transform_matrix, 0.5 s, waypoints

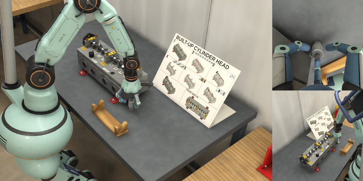R 328 -167 861, 1 0 -100, -94 -35 -1, 46, tips 0 -31 132, 27 16 132, -27 15 132. Base. Camera -476 -1208 1988, 49 61 -62, 79 -62 1
matrix: 0.347 -0.938 0.008 0.328 -0.938 -0.347 0.002 -0.167 0.001 -0.008 -1.000 0.861; gripper: 0.046; thumb: 0.000 -0.031 0.132; index: 0.027 0.016 0.132; middle: -0.027 0.015 0.132
base: 0.000 0.000 0.000

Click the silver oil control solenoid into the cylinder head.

matrix: 0.347 -0.938 0.008 0.328 -0.938 -0.347 0.002 -0.167 0.001 -0.008 -1.000 0.862; gripper: 0.034; thumb: 0.000 -0.023 0.132; index: 0.021 0.012 0.132; middle: -0.021 0.012 0.132
